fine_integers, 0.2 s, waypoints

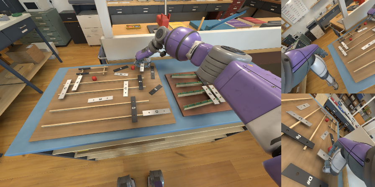R 683 -93 31, 15 -3 -99, 20 98 0, 10, tips 18 29 107, 18 64 108, 7 45 63, -10 43 56. L 353 444 262, 0 0 -100, -100 0 0, 96, tips 15 12 123, 21 -106 124, 4 -106 125, -13 -107 122. Base. Head -8 52. Camera 171 -11 412, 61 -9 -79, -14 -99 0
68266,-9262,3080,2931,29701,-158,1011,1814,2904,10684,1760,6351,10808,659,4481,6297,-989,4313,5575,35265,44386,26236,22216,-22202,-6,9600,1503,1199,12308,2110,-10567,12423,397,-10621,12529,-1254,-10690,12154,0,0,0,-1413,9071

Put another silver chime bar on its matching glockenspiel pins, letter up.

66412,-11899,4598,2716,29720,-149,0,1831,3590,10307,1884,5586,10491,659,4483,6287,-987,4317,5566,35281,44390,26226,22216,-22205,-5,9600,1502,1199,12308,2111,-10566,12423,396,-10620,12530,-1255,-10690,12154,0,16,-1,-1415,9068
